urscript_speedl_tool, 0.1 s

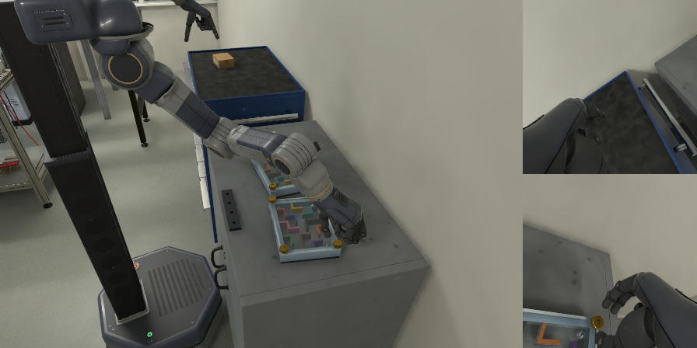R 176 568 528, -1 100 0, 97 0 -25, 31, tips 15 24 124, 24 70 125, 6 70 125, -10 40 66, -21 39 59. L -221 341 1309, 0 100 0, -94 0 -33, 71, tips 15 12 123, 15 -104 124, 6 -44 74, -9 -41 66, -21 -39 60. Base. Camera 643, 0 60 80, 100 0 0

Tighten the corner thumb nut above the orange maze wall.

speedl(in_tool([0.005, 0.004, 0.035, 0.00, 0.00, 0.00]), a=5) # right
rq_move(172) # right
set_thumb([0.000, 0.000, 0.000]) # right
set_index([0.000, 0.000, 0.000]) # right
set_middle([0.000, 0.000, 0.000]) # right
set_ring([0.000, 0.000, 0.000]) # right
set_little([0.000, 0.000, 0.000]) # right
speedl(in_tool([0.000, 0.000, 0.000, 0.00, 0.00, 0.00]), a=5) # left
rq_move(66) # left
set_thumb([0.000, 0.000, 0.000]) # left
set_index([0.000, 0.000, 0.000]) # left
set_middle([0.000, 0.000, 0.000]) # left
set_ring([0.000, 0.000, 0.000]) # left
set_little([0.000, 0.000, 0.000]) # left
set_base([0.000, 0.000, 0.00])
